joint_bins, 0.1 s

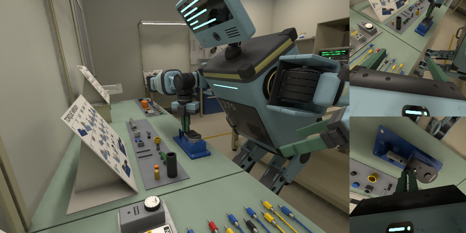R joints 120 21 -84 126 -89 96 -116, 347 -41 88, 0 -1 -100, -67 75 -1, 6. L joints 135 127 -88 128 140 -78 -64, 274 405 195, 34 -75 -58, -91 -41 0, 110. Torso joints 329. Base. Camera 631 651 368, -31 -91 -28, -94 34 -6

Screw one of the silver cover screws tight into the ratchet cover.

128 128 128 128 128 128 131 0 128 128 128 128 128 128 128 255 128 128 128 128
